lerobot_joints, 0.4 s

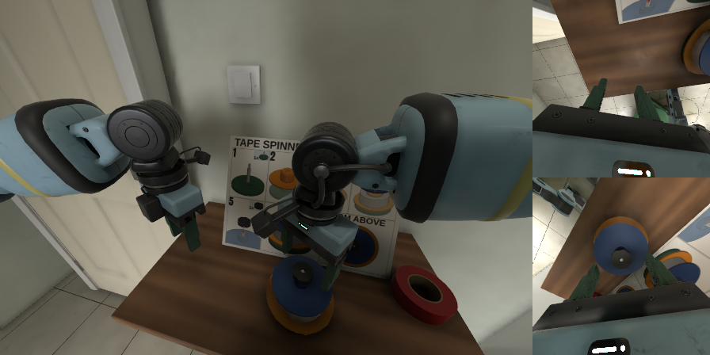R joints 150 14 -101 101 -66 82 119, 450 -2 122, 0 0 -100, 60 80 0, 81. L joints 137 52 -81 119 106 -103 45, 439 231 143, 0 0 -100, -40 -92 0, 49. Torso joints 288. Base. Head 13 30. Camera 238 21 414, 84 20 -50, 23 -97 0
{"right_j1.pos": 150.1, "right_j2.pos": 13.8, "right_j3.pos": -100.7, "right_j4.pos": 100.6, "right_j5.pos": -66.3, "right_j6.pos": 81.6, "right_j7.pos": 119.3, "right_grip.pos": 73, "left_j1.pos": 136.9, "left_j2.pos": 52.4, "left_j3.pos": -81.1, "left_j4.pos": 118.9, "left_j5.pos": 105.9, "left_j6.pos": -102.6, "left_j7.pos": 45.4, "left_grip.pos": 45, "t1.pos": 288.5, "forward.pos": 0.0, "left.pos": 0.0, "turn_left.pos": 0.0, "pan.pos": 13.2, "tilt.pos": 29.8}

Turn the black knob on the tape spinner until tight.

{"right_j1.pos": 153.2, "right_j2.pos": 22.6, "right_j3.pos": -95.4, "right_j4.pos": 104.4, "right_j5.pos": -62.9, "right_j6.pos": 89.1, "right_j7.pos": 116.9, "right_grip.pos": 82, "left_j1.pos": 136.8, "left_j2.pos": 52.3, "left_j3.pos": -81.1, "left_j4.pos": 118.8, "left_j5.pos": 105.8, "left_j6.pos": -102.6, "left_j7.pos": 45.4, "left_grip.pos": 45, "t1.pos": 289.1, "forward.pos": -0.2, "left.pos": -0.2, "turn_left.pos": 0.0, "pan.pos": 13.2, "tilt.pos": 29.8}
